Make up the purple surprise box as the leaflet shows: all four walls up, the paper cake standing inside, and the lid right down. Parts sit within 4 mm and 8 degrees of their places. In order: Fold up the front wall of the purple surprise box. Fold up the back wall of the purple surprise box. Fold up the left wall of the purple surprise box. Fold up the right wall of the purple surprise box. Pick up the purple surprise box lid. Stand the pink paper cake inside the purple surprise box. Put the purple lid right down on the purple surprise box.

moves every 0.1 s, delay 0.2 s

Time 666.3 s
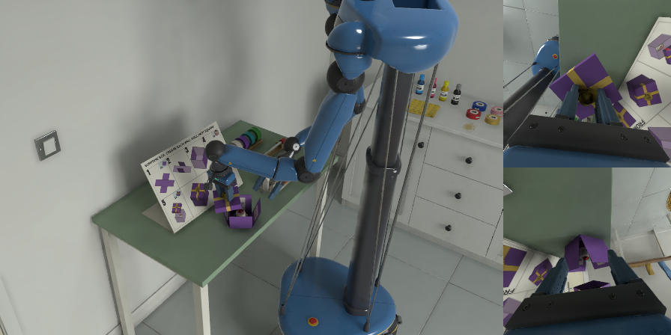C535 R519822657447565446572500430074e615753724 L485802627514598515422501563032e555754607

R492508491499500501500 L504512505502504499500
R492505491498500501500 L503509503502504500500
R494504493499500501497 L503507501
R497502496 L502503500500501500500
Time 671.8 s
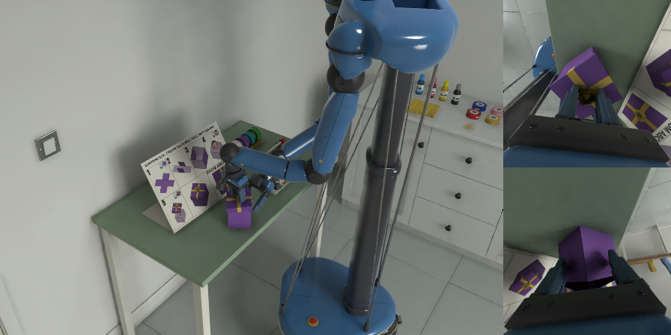C535 R503828646445562444572500430076e598757715 L496813640512598512429500570032e564756608

L501502499498501502500
L501502501497501502500
L501502502497500503500
L501502502497500503500
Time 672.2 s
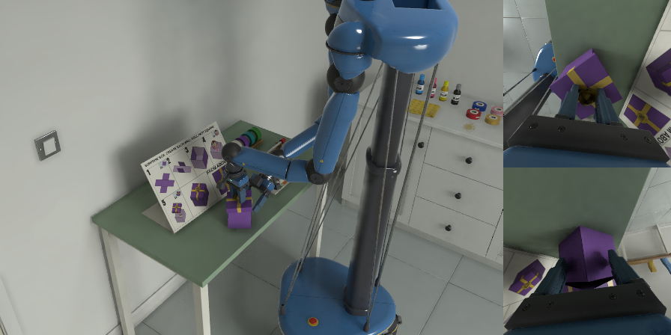C535 R503828646445562444572500430076e598757715 L496813639510599509430500572032e566756607

L501503501497500503500
L501502500497500503500
L501501500498500503500
L501501500498500503500
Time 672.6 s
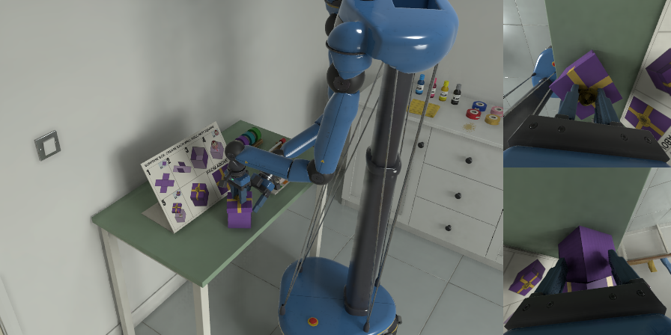C535 R503828646445562444572500430076e598757715 L496815640505600504430501572032e567757607

L501502500498500502500
hold
hold
hold
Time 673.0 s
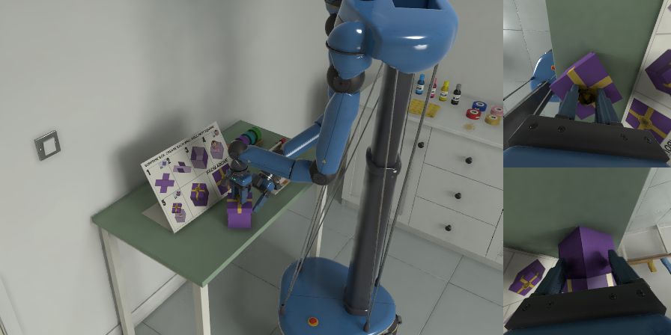C535 R503828646445562444572500430076e598757715 L497815640502600502430500572032e569757607

L501501500499500501500
L501502500498500501500
R502499501 L500502500498500501500
R504499503 L500502500
R506498506 L499502500
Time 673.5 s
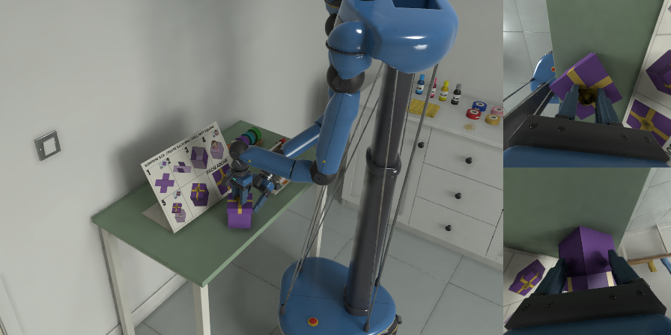C535 R503828646445562444572500430076e598757715 L497816640501600500430501572032e569757607

R508496508 L499503500
R510495511 L500503500
R510494513500500500505 L500503500
R510495515 L501503500
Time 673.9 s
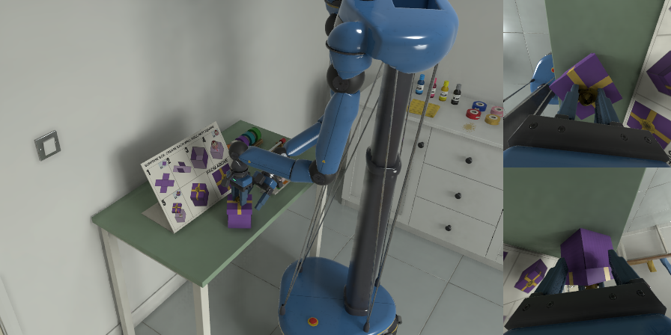C535 R506827649445562444572500430076e601756717 L497817640500600499430501572032e569757607

R509494516501500499504 L501503500
R509491517502500498500 L501503500
R510490519503500498500 L500502500
R510489519502500498500 L500501500
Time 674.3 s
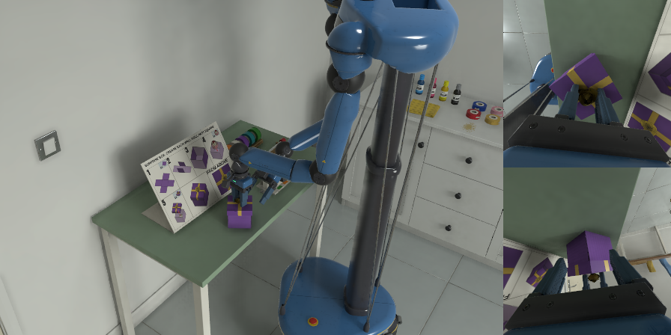C535 R511824656446563445572500430081e608755719 L497819640500600499430501572032e569757607

R509489517502500498504 L500502500
R507490516502501498500
R504491515502501498505 L500502500500500500500
R502492514
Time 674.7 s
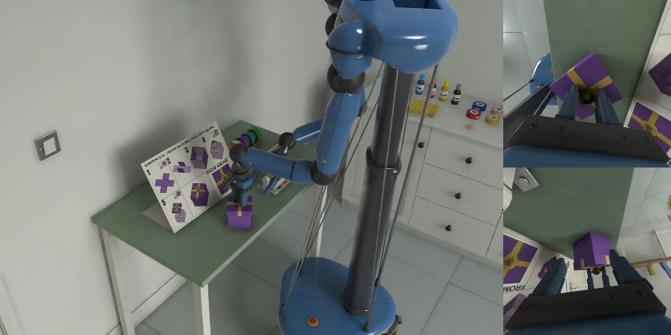C535 R515819663448567447572500430080e616753720 L497819640500600500430500572032e569757607

R502493512501500499500
R502495509
R500495505501500499500
hold
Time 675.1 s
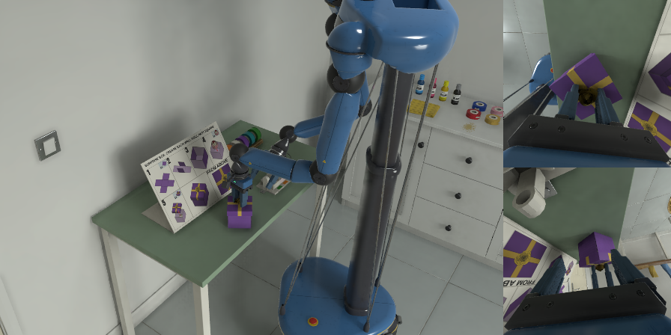C535 R516816669449569449571500430085e620752718 L497819640500600500430500572032e569757607

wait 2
R500500500
hold
L500501500
L500500500
L500499500
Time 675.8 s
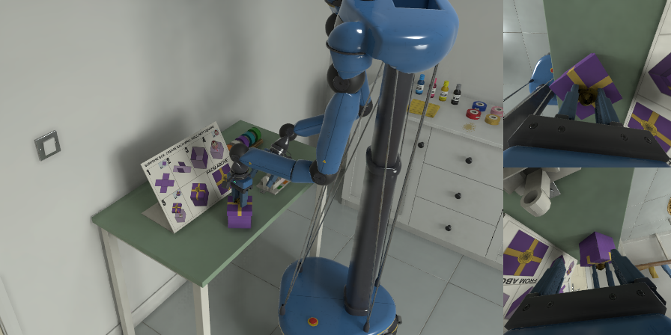C535 R517815670450570449571500430085e621751718 L497819640500600500430500572032e569757607

L500498500
L500497500
L500497500
hold
hold
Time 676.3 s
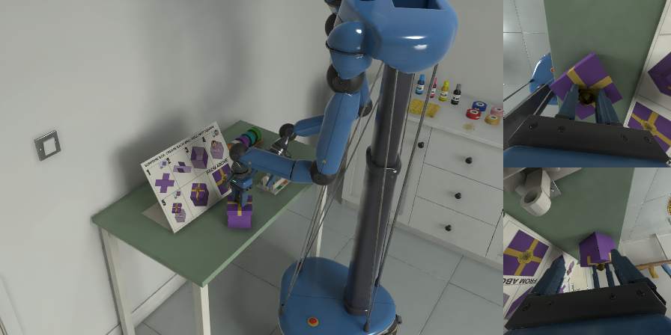C535 R516815670450570449571500430085e621751718 L497819640500600500430500572032e570757607

hold
L500501500
L500502500
L500502500
L500502500
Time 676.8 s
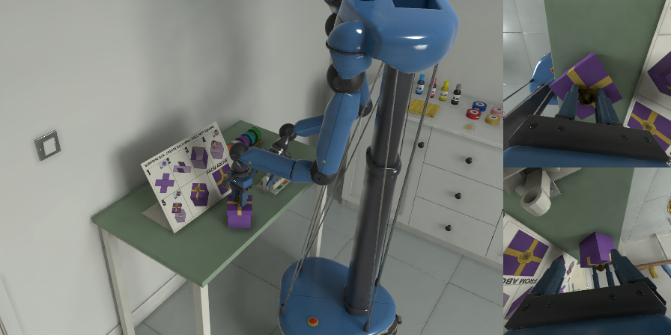C535 R516815670450570449571500430085e621751718 L497818640500600500430500572032e569757607

L500502500
L500503500
hold
L500504499
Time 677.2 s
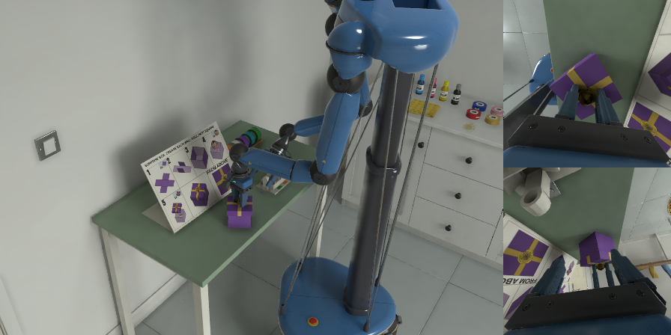C535 R516815670450570449571500430085e621751718 L497819640500600500430500572032e569757607

hold
L500505500
hold
R499500500
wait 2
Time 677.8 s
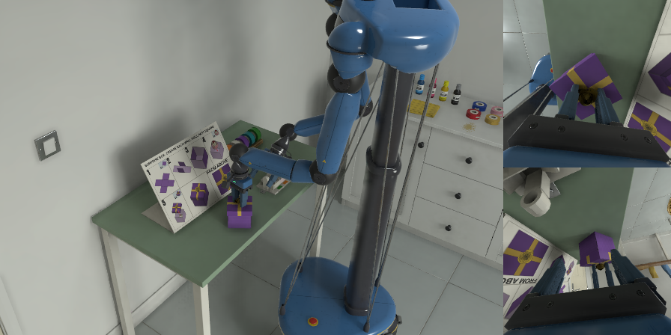C535 R517815670449570449571500430085e621751718 L497819640500600500430500572032e569757607

L501504500
L501503499
L501501500
L501500500
L501499500
L501498499
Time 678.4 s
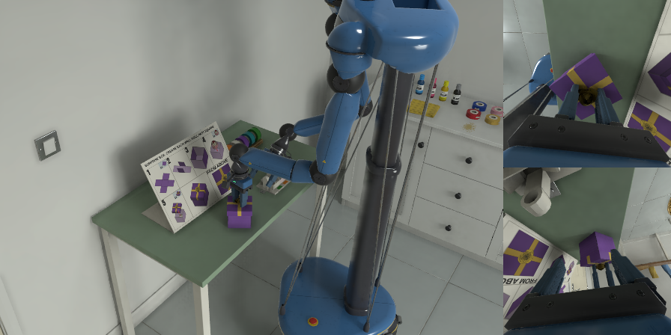C535 R516815670450570449571500430085e621752717 L497819640500600500430500572032e569757607

L500497499
L500497500
hold
hold
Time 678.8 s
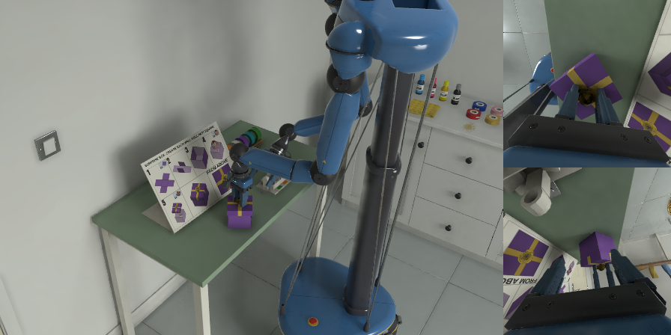C535 R516815670450570449571500430085e621752717 L497818640500600500430500572032e570757607

hold
L500501500
hold
L499502500
L499502500
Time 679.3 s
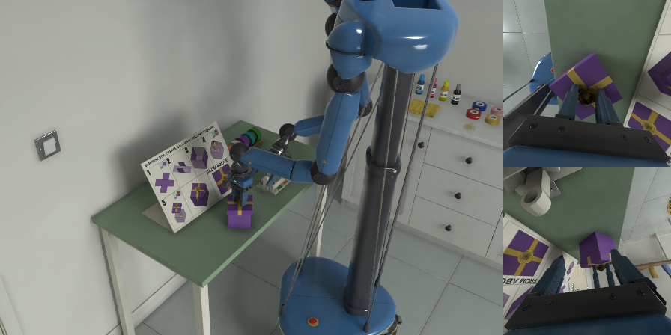C535 R516815670450570449571500430085e621751717 L497818640500600500430500572032e570757607

L500502500
L500502499
hold
hold
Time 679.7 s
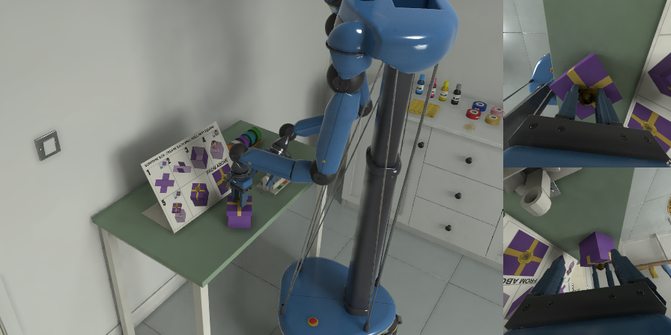C535 R516815670450570449571500430085e621751717 L496819640500600500430500572032e569757607

hold
L501502500500500500524
hold
hold
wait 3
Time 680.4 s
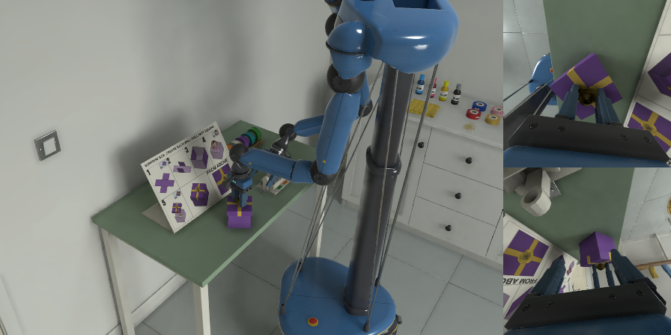C535 R516815670450570449571500430085e621751717 L497819640500600500430500572032e569757607

hold
hold
L500499499
L501495500
L501489500500500500505
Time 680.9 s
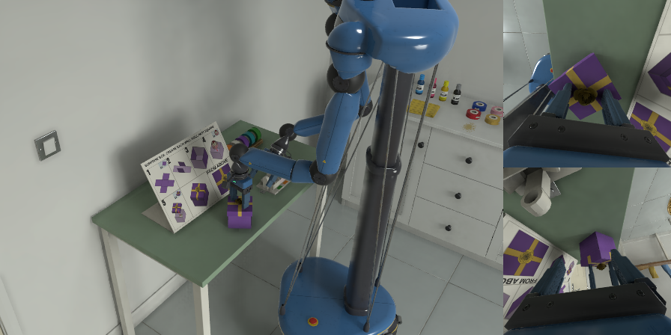C535 R516815670450570449571500430085e621751717 L497819640500600500430500572056e569757607

L501486500
L500483500500500500510
L500479501
L498477500500500502515
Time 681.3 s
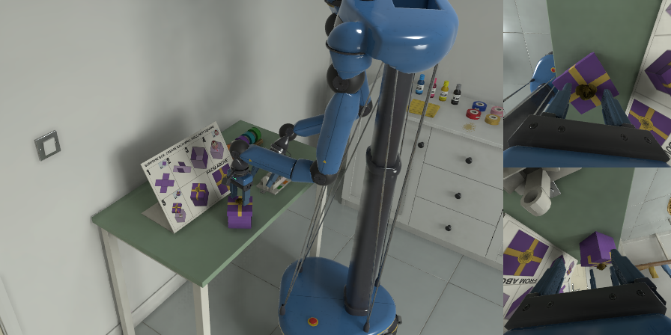C535 R516815670450570449571500430085e621751717 L497814640500600500430500572056e570757607

L497478497501499504500
L495479493502499504520
L493479491503500505500
L491479490503500505505
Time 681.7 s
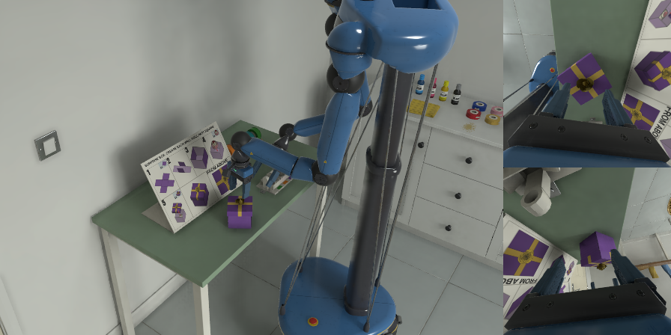C535 R516815670450570449571500430085e621751717 L496805639496600501430496571068e571757606

L491480488502499504500
L491482487501499504504
L491485488501500504500
L493489489501500503500
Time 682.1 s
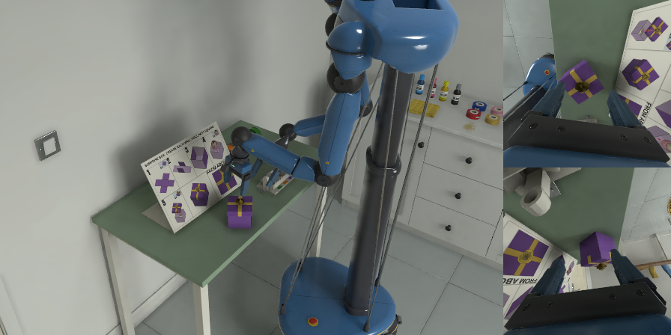C535 R516815670450570449571500430085e621751717 L492795634489599505430489570084e572757605

L495492491501499502500
L497495494501499502500
hold
L500500499500500500504
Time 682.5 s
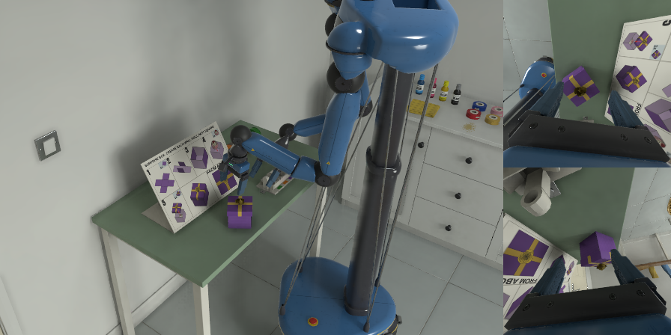C535 R516815670450570449571500430085e621751717 L489791630485599507430484569084e572757605

hold
hold
hold
L500500500500500500504
L500500500500500500497
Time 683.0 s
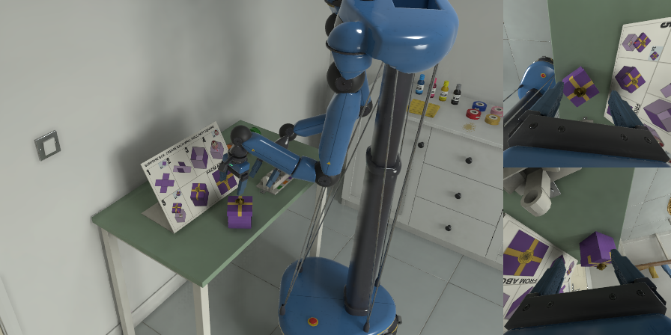C535 R516815670450570449571500430085e621751717 L489791629484599507430484569084e572757605

hold
hold
hold
hold
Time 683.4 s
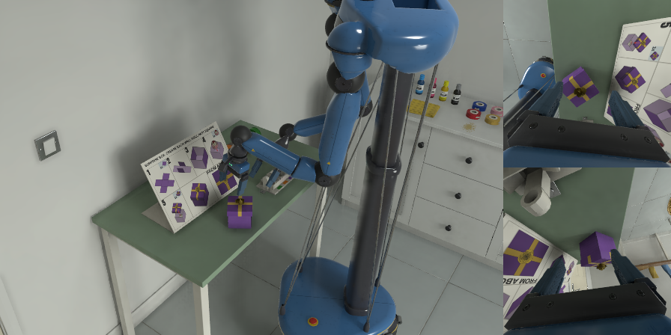C535 R516815670450570449571500430085e621751717 L489791629484599507430484569085e572757605

hold
hold
hold
hold
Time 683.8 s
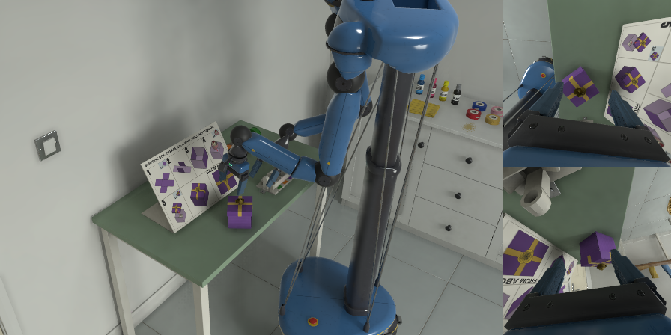C535 R516815670450570449571500430085e621751717 L489791629484599507430484569085e572757605

hold
hold
hold
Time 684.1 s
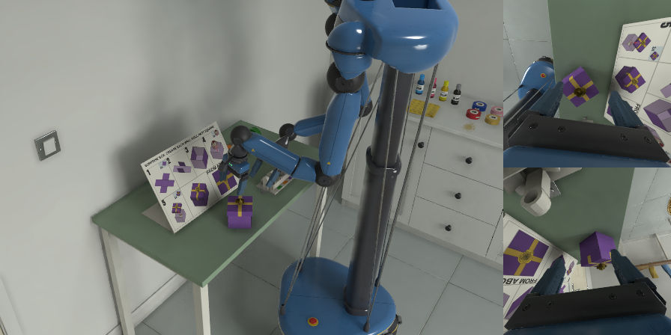C535 R516815670450570449571500430085e621751717 L489791629484599507430484569085e572757605

hold
hold
hold
hold
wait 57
done
